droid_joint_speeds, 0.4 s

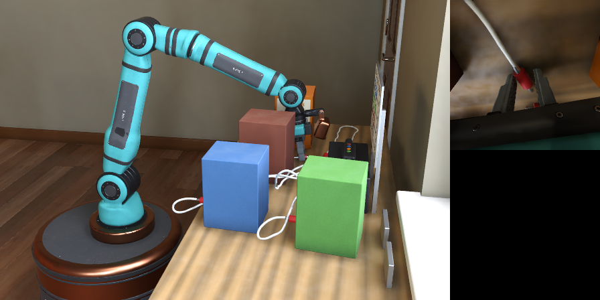R joints 16 10 103 1 56 -5, 744 -199 16, 17 -4 -99, 20 98 0, 28. Base. Camera 431 -1886 717, 2 93 -37, 100 -3 -2

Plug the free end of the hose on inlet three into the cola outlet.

[0.02, -0.20, 0.35, 0.15, -0.84, -0.14, 0.74, 0.000, 0.000, 0.000]
